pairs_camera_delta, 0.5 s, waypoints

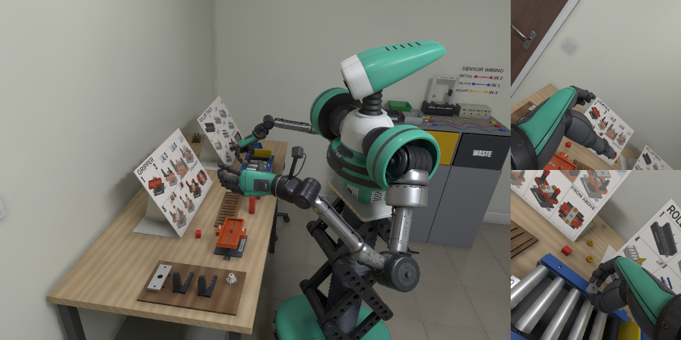R -49 -46 1721, -2 88 47, -100 -5 6, 17, tips 10 31 124, 24 63 125, 7 63 125, -10 40 59, -21 40 54. L -40 -12 1006, -36 -35 86, 93 -12 34, 96, tips 15 12 123, 21 -106 124, 4 -106 125, -13 -107 122, -28 -104 102. Base. Camera 1686, 3 -88 -47

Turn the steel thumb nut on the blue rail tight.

R: position x=-1 y=+0 z=-1 rotation rx=-1.6 ry=+53.4 rz=+28.5 grip=-17 thumb thumb_x=+9 thumb_y=+19 thumb_z=-6 index index_x=-2 index_y=-9 index_z=-2 middle middle_x=-1 middle_y=-8 middle_z=-3 ring ring_x=+0 ring_y=+1 ring_z=-3 little little_x=+0 little_y=+1 little_z=-2 | L: position x=-1 y=+0 z=+1 | base forward=+0 left=+0 turn_left=+0.0
